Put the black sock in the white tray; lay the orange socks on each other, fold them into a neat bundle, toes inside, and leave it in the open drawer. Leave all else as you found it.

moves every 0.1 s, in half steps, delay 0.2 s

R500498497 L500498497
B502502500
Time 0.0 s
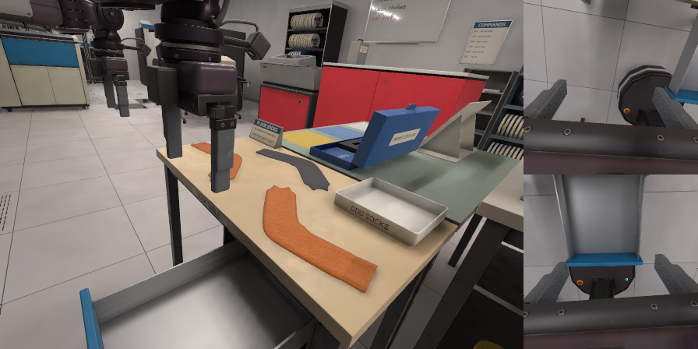C524 R477530328500600500567500425110e432482249 L405534419500600500567500425110e361481339

B508506499
B516512499
B523518498
B530523498
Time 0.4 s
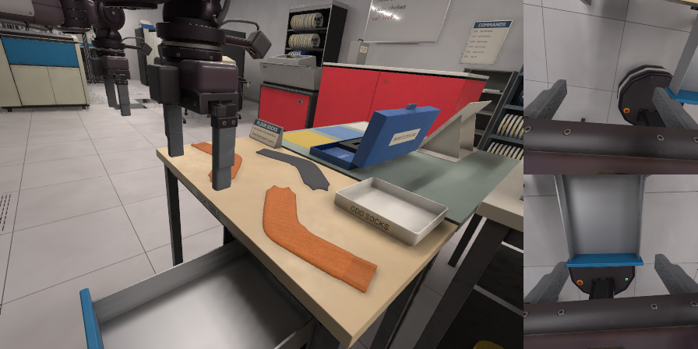C524 R478530331500600500566500425110e433482254 L406533422500600500566500425110e362481344

B536528497
B541532497
B545535496
B549538496
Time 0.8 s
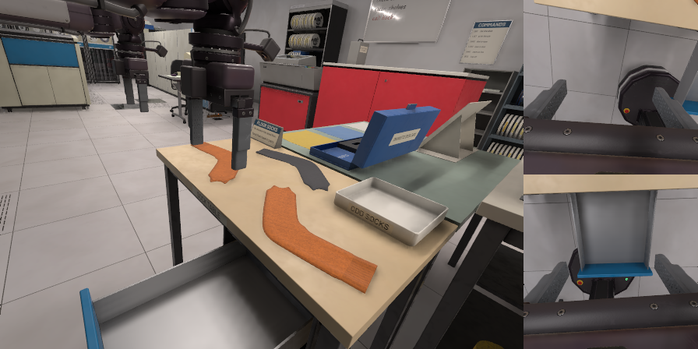C524 R483530351500600500566500425110e437482273 L411534442500600500566500425110e366481363

B550539496
B551539496
R498500499 B550539496
B548537496
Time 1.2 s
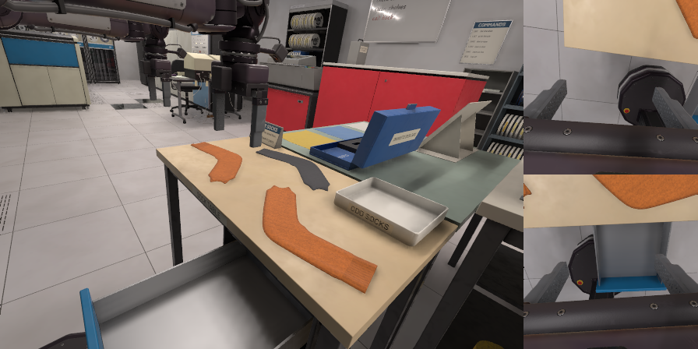C524 R489530377500600500565500424110e442482299 L418534470500600500565500424110e373481391

B545535497
B541532497
B536528497
B531523497
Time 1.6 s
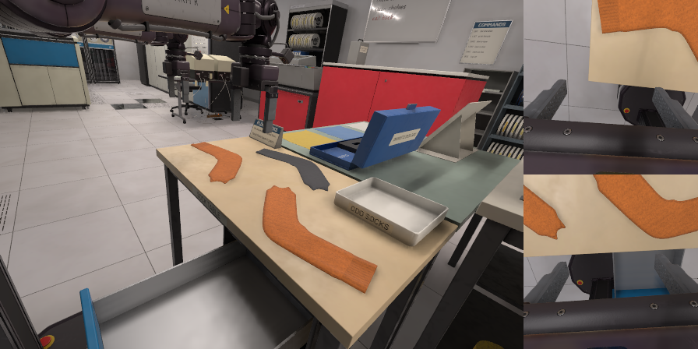C524 R494530401500600500564500423110e446482324 L425534495500600500564500423110e378481416

B524518498
B516513499
B508507500
B504502500
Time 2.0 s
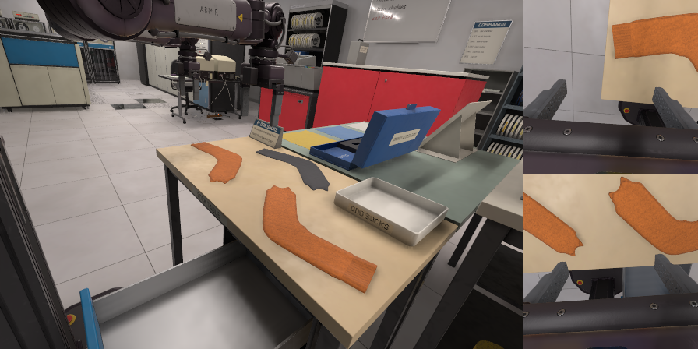C524 R498530414500600499564500423110e449482337 L429534508500600499564500423110e382481429

B509501499
B518502499
B528504498
B537506498
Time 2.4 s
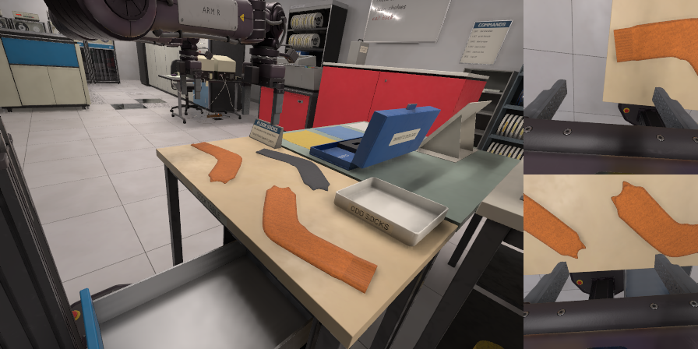C524 R499530416500600500563500423110e452482340 L431533510500600500563500423110e385481433

B543507497
B545507497
B546507497
B545507498
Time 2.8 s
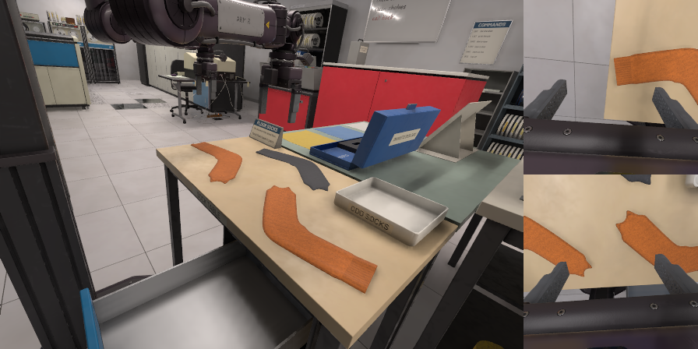C524 R514530431500600499563500422110e464482354 L446534525500600499563500422110e398481447

B542506498
B537505497
B531504498
B522503499
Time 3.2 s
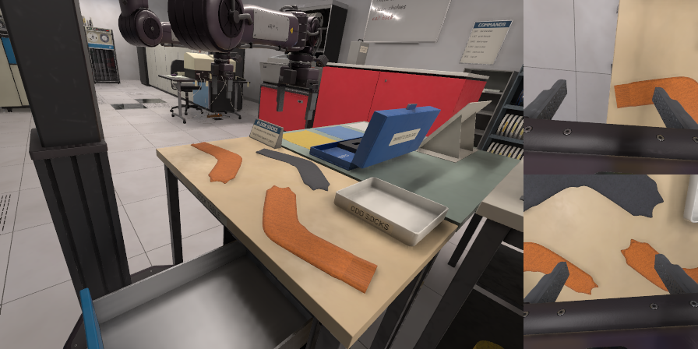C524 R526530443500600500562500422110e477482367 L459534538500600500562500422110e411481461

B512502499
hold
hold
hold
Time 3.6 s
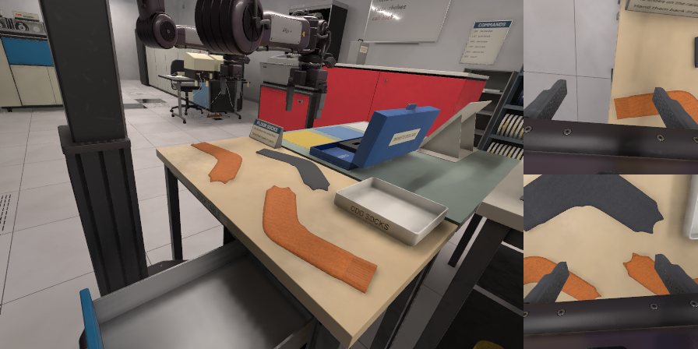C524 R531530448500600500562500422110e481482371 L464534543500600500562500422110e415481465

hold
hold
hold
hold
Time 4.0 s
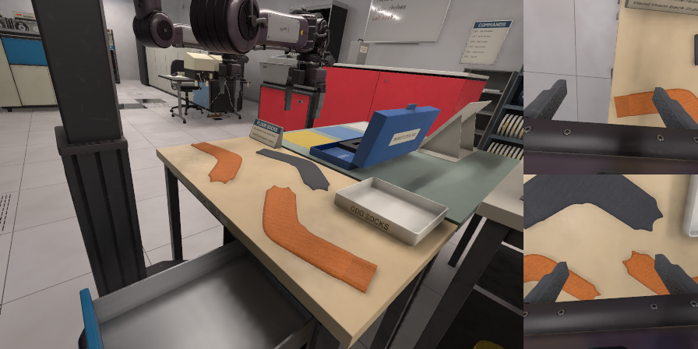C524 R531530447500600500562500422110e481482372 L464534542500600500562500422110e415481466

hold
hold
hold
R512516521503504495484
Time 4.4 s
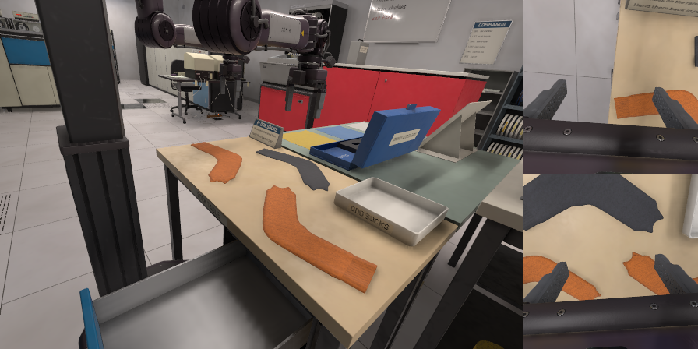C524 R531530447500600500562500422110e481482372 L464534542500600500562500422110e415481466

R527534546508506489460
R536546564510508482460
R542554576512512479460
R545556578515512479500
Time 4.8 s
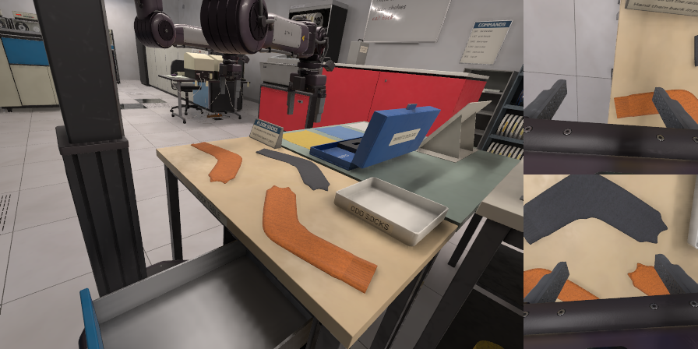C524 R535537457508600504559499419109e487481375 L464534543500600500562500422110e415481466

R544554577517510480460
R534542563514508483460
R525528544512506486464
R512514521506504492500
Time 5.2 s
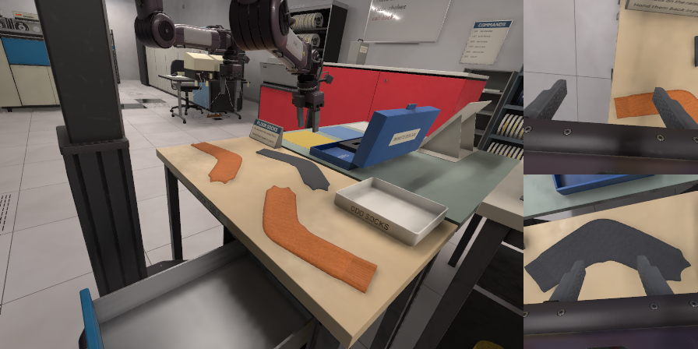C524 R544549473522597512552499414051e495478385 L464534543500600500562500422110e415481466

R502504504502502497500
hold
hold
hold
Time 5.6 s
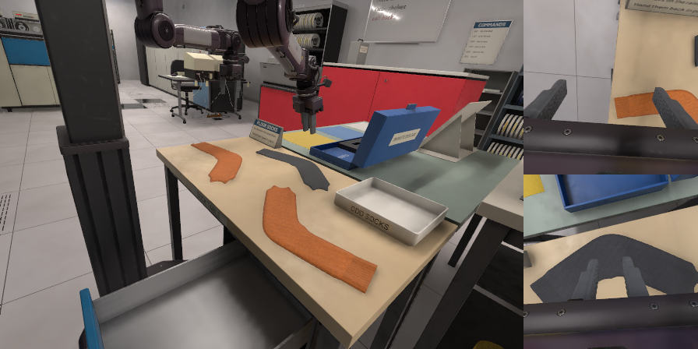C524 R546551476526596515550500413030e496477387 L464534543500600500562500422110e415481465

hold
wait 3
R500502497 L500502497
R500516497e500516503 L500514497e502516504
R500532497e500534503 L500532497e502534504
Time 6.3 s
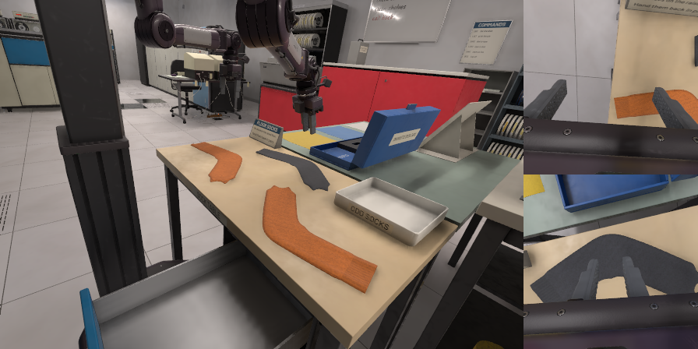C524 R546551476526595515550500414030e496477387 L464534543500600500562500422110e415481466

R500544497e502542504 L500544497e502542504
R501548498e503540507 L500550497e502540504
R500546497e501538506 L500546497e502540504
R500538497e500538503 L500538497e502540504
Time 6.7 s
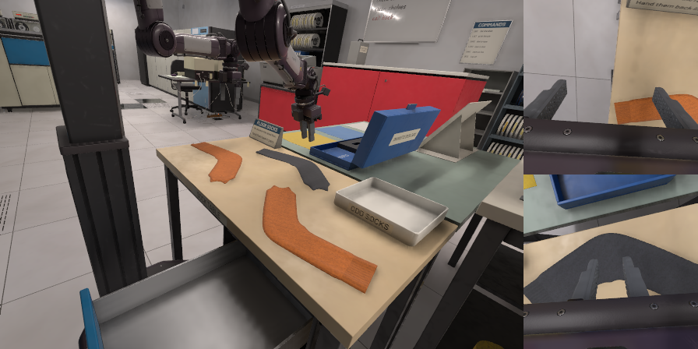C524 R546561476526596515550500413030e496485388 L464544543500600500562500422110e415489466

R500530497e502540501 L500528497e502540504
R500516497e503532500 L500516497e502532504
hold
hold
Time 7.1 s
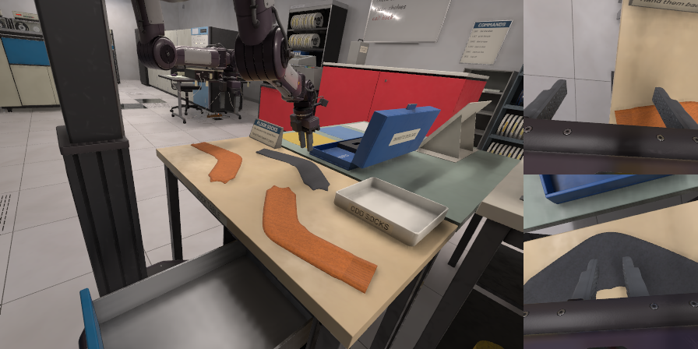C524 R546568476526595515550500413030e496494387 L464551543500600500562500422110e415498466

hold
hold
R500502497
R500516497
R501532498
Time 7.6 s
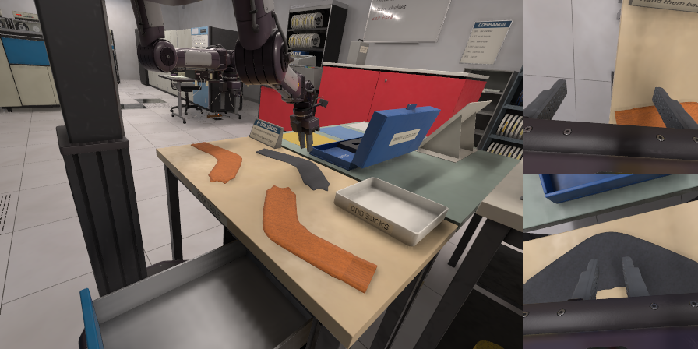C524 R546568476526595515550500414030e496494387 L464551543500600500562500422110e415498466

R500548500
R500556500
R500548497
R500530497502500501500
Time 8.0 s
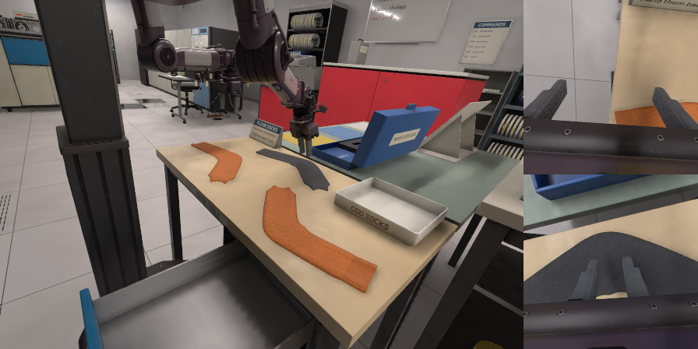C524 R546576476526596515550500414030e497493392 L464551543500600500562500422110e415498466

R500514497
hold
R499504494500500500490
R499506494500500500490 L501498498
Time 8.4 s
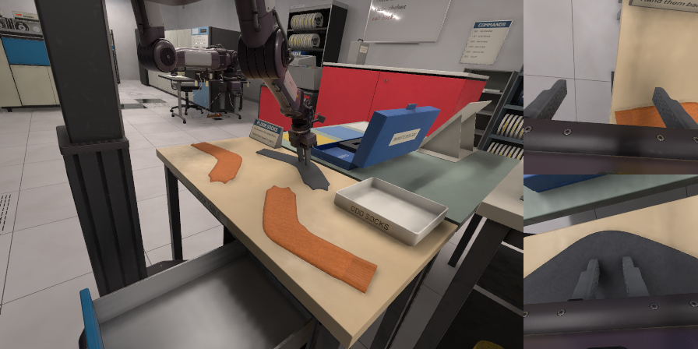C524 R546582477525596515550500414030e497492394 L464551543500600500562500422110e415498466

R499504494500500500490
hold
hold
R499506494499500502490
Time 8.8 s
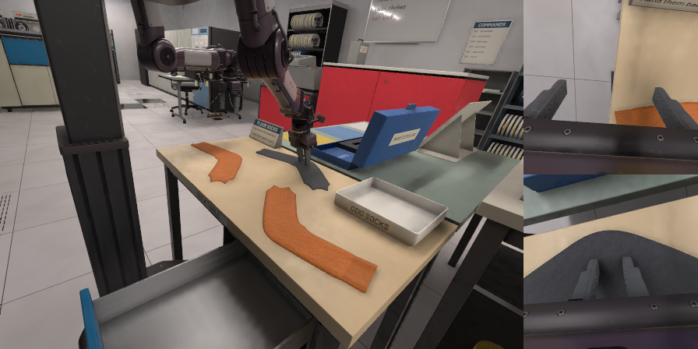C524 R546582477526595515550500414020e497492394 L464551543500600500562500422110e415498466

R499506494499500502490
R499504494500500500490
R499504494500500500492
R499506494500500500495
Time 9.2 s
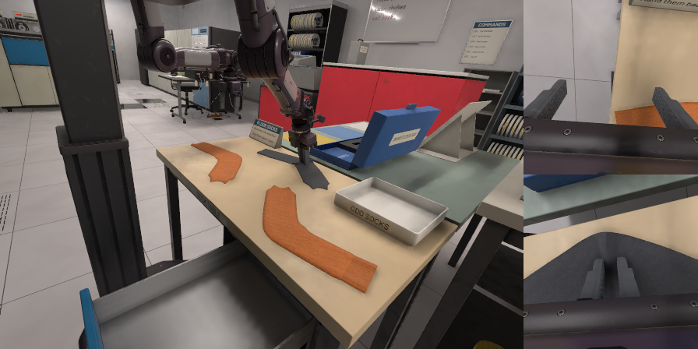C524 R546582477525595515550500414011e497492394 L464551543500600500562500422110e415498466

R499504494500500500495
R497504493500500500495
hold
hold
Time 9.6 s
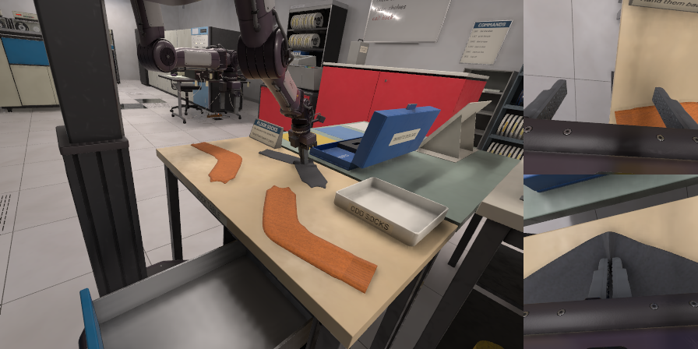C524 R546582477526595516551501414004e497492393 L464551543500600500562500422110e415498466

hold
R499506494499502502490
hold
hold
hold
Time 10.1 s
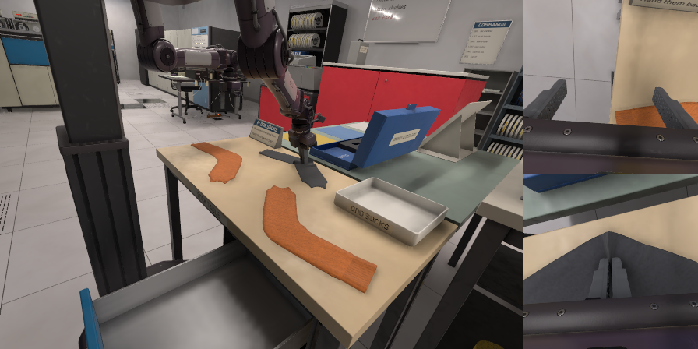C524 R546582477525596515550501413004e497492394 L464551542500600500562500422110e415498466

hold
R501476491503498500500
R502446487506498499500
R505416486508500499500
R505400486511500498500
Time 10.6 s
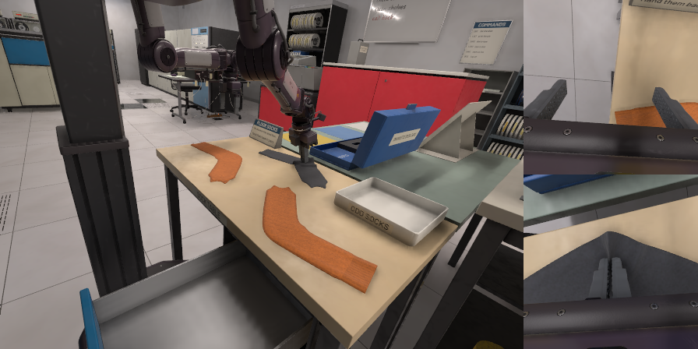C524 R547576476525595517551502414003e496494389 L464551543500600500562500422110e415498466

R506392487511498498500
R505392489511498498500
R505392489511498498500
R506392487513498499500
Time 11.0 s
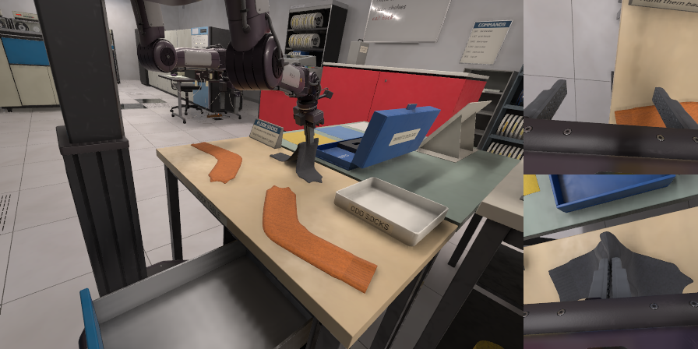C524 R548554474527593526552509415003e492497379 L464551542500600500562500422110e415498466

R509392484513500499500
R510394478511500498500
R518404464508498496500
R531418446503496495500
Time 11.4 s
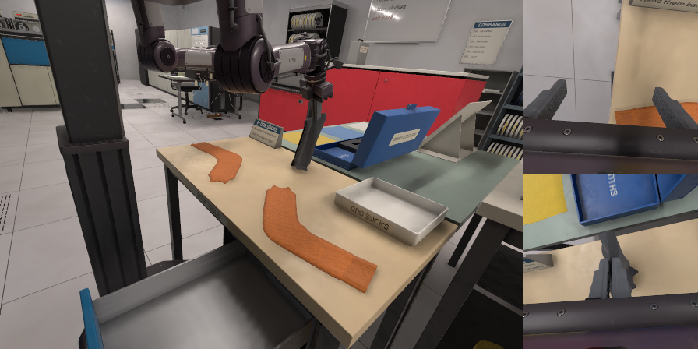C524 R550530470527590535552516416003e488498375 L464551543500600500562500422110e415498466

R542440429499496494500
R548462417496498492500
R553482407492498490500
R555492404491498491500
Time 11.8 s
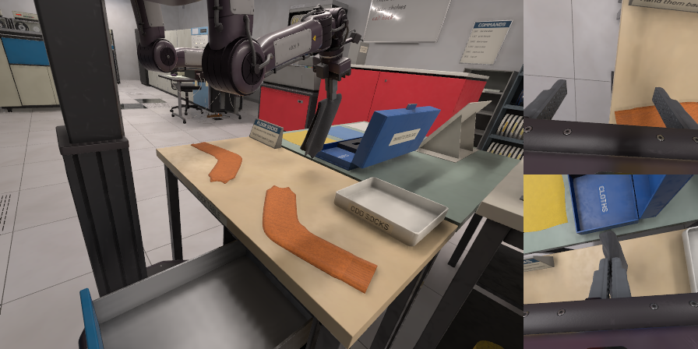C524 R559516456531588535555514418003e483498374 L464551543500600500562500422110e415498466

R556496405490498493500
R555498407489498492500
R555498407490498490500
R554498406490498490500
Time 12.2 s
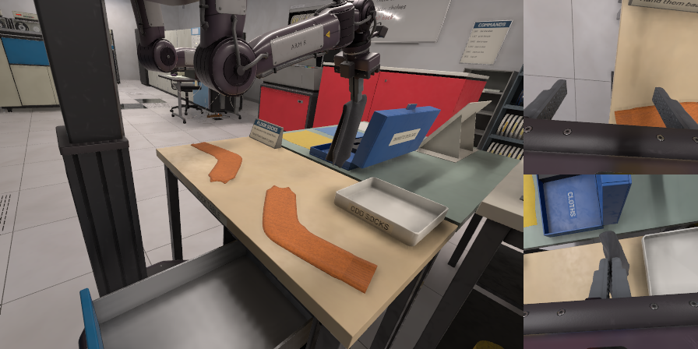C524 R572515436536589530558504418003e480499375 L464551542500600500562500422110e415498466

R554498406490496490500
R551496409490496493500
R542496427492498494500
R529498447493500495500
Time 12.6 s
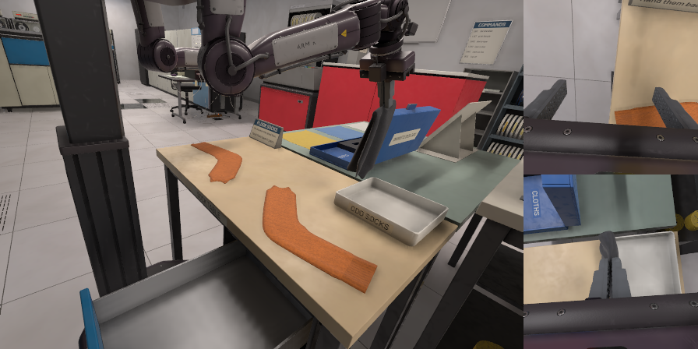C524 R584515415540588525560495420003e481498378 L464550542500600500562500422110e415498466

R515498471
hold
R498498499
hold
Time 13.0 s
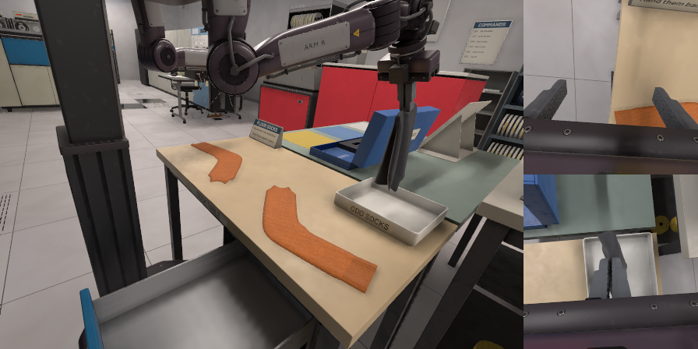C524 R588515408542588522560491420003e482498379 L464550542500600500562500422110e415498466

hold
hold
hold
hold
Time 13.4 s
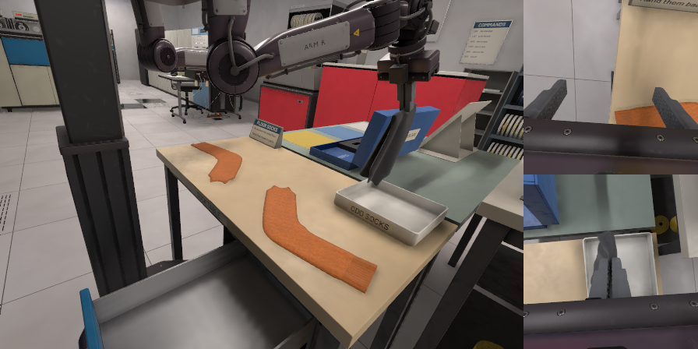C524 R588515408542588522560491420003e483498379 L464551542500600500562500422110e415498466

hold
hold
hold
hold
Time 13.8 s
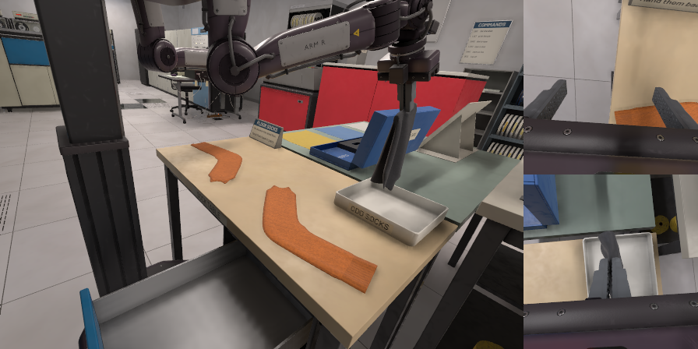C524 R588515408542588522560491420003e483498379 L464551542500600500562500422110e415498466

hold
hold
hold
hold
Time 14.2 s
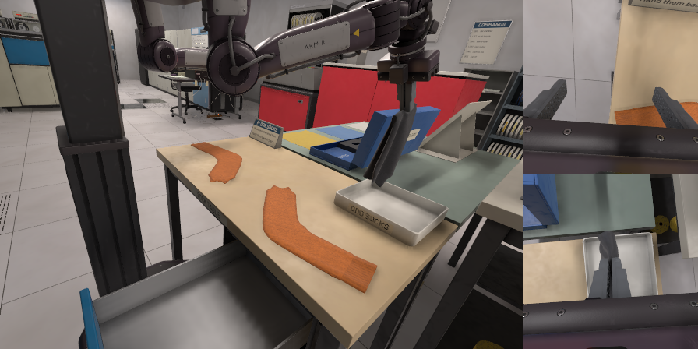C524 R588515408542588522560491420003e483498379 L464551542500600500562500422110e415498466

hold
hold
hold
hold
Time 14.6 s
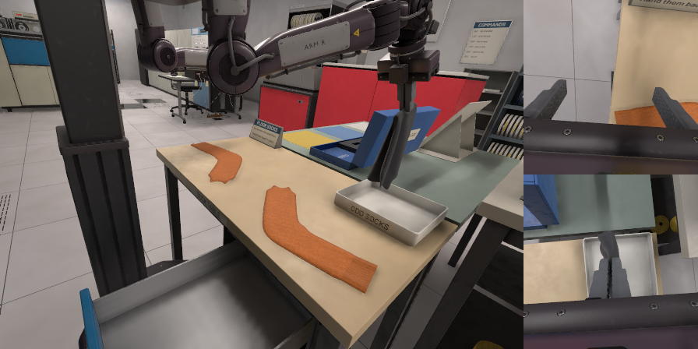C524 R588515408542588522560491420003e483498379 L464551542500600500562500422110e415498466

hold
hold
hold
hold
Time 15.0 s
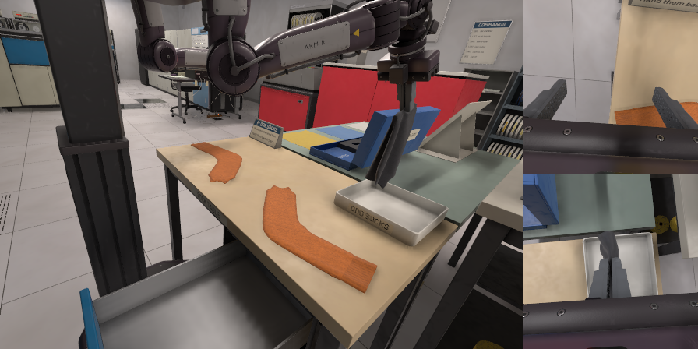C524 R588515408542588522560491420003e483498379 L464551542500600500562500422110e415498466

hold
hold
hold
hold
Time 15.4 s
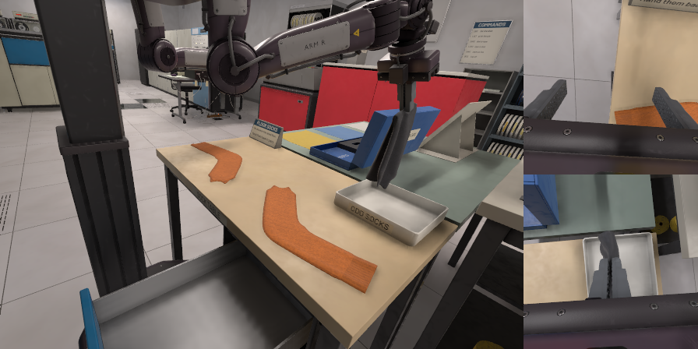C524 R588515408542588522560491420003e483498379 L464551542500600500562500422110e415498466

hold
hold
hold
hold
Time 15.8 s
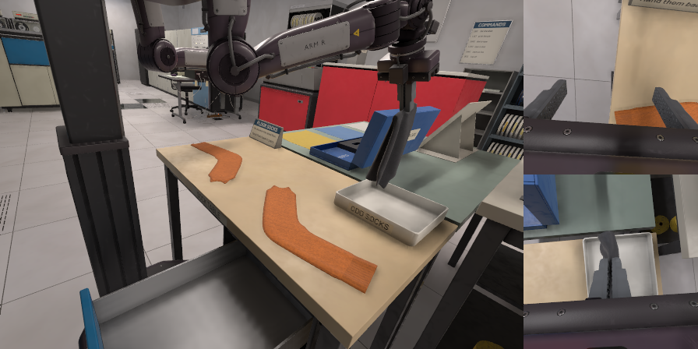C524 R588515408542588522560491420003e483498379 L464551542500600500562500422110e415498466

hold
hold
hold
hold
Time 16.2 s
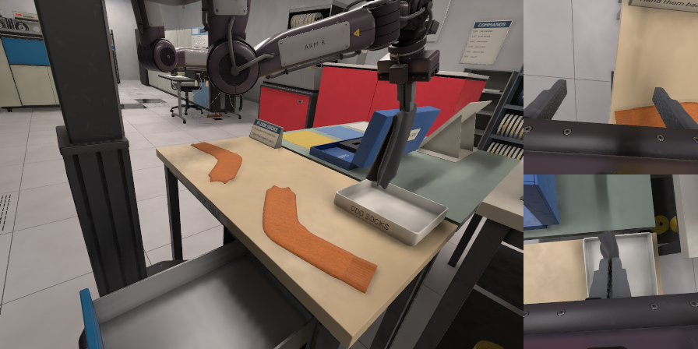C524 R588515408542588522560491420003e483498379 L464551542500600500562500422110e415498466

hold
R498502499
R498520499498498499500
R499542502498496499500
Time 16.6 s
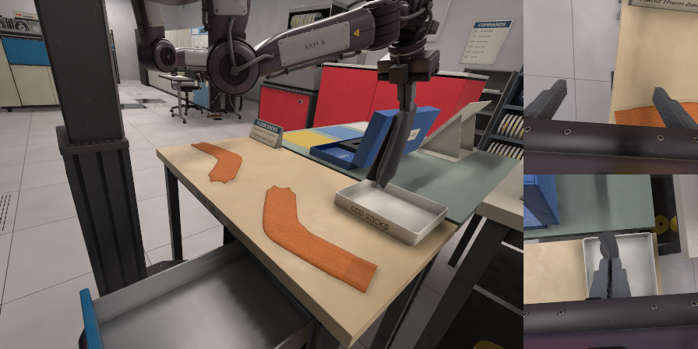C524 R588515409542588522560491420003e483498379 L464551542500600500562500422110e415498466

R500564500
R500578497
R504586491
R509584484497500500500
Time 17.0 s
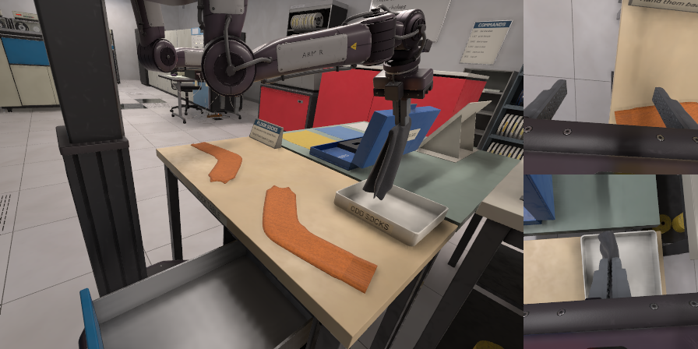C524 R588529409542588522561491421003e480499373 L464551542500600500562500422110e415498466

R517582475495500504500
R524578466495500507500
R529574462495500507500
R527572461493500507500
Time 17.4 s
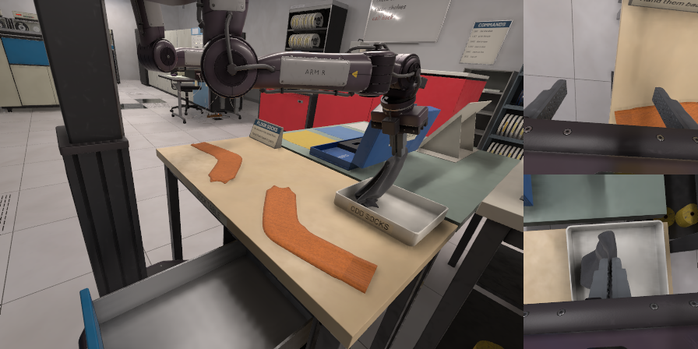C524 R593547404539590520561490422003e484499369 L464551542500600500562500422110e415498466

R526570462493500507500
R523568467494502508500
R519564472494502508500
R517558475491500509500
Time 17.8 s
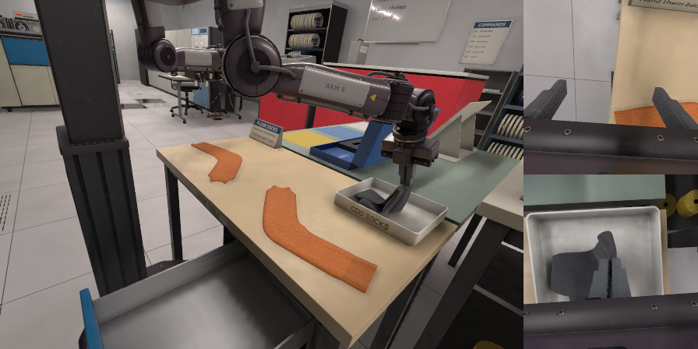C524 R599564396534593515562490422003e494497367 L464550542500600500562500422110e415498466

R513550478493500507500
R510538482494500505527
R504518491
R500502497
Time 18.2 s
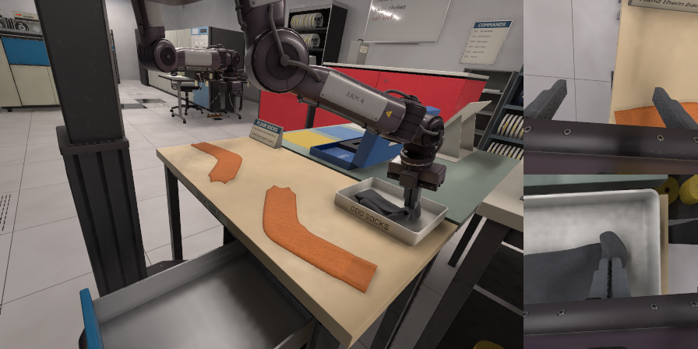C524 R603576391528595510562490422003e503495367 L464550542500600500562500422110e415498466

hold
hold
hold
hold
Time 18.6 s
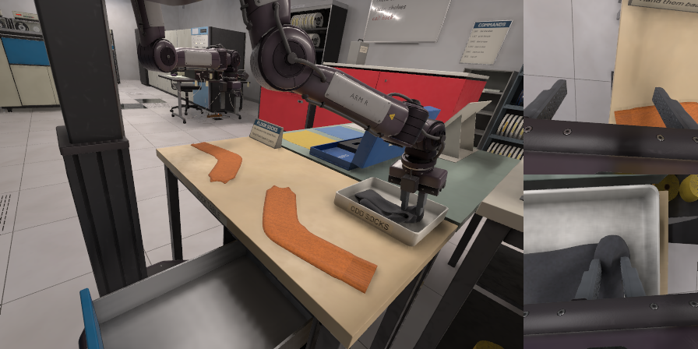C524 R603576391528596509562489422030e504494366 L464550542500600500562500422110e415498466

hold
hold
hold
R496498502
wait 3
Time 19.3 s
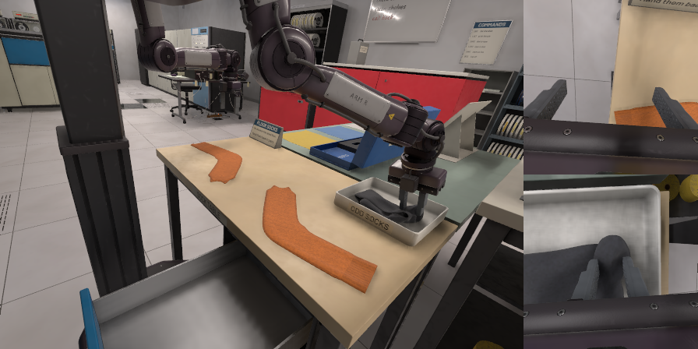C524 R603576391528596509562489422030e504495367 L464550542500600500562500422110e415498466

R498468499 L495500497
R496440499 L493502493500500500496
R478428507497490500500 L489506485
R459430513494480501500 L485508480500498500490
